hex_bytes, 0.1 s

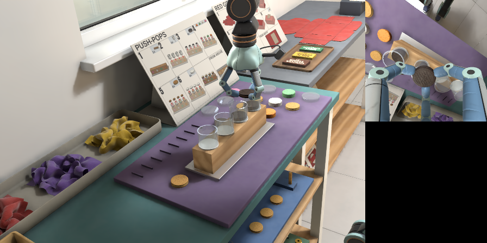R 125 486 991, 1 100 1, -58 1 -81, 39, tips 0 -32 135, 22 12 132, -23 12 132. Base. Camera 651, -5 48 87, 99 10 0

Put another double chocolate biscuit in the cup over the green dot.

7A28E7813800800800D3A800800800800800800800800800800800800
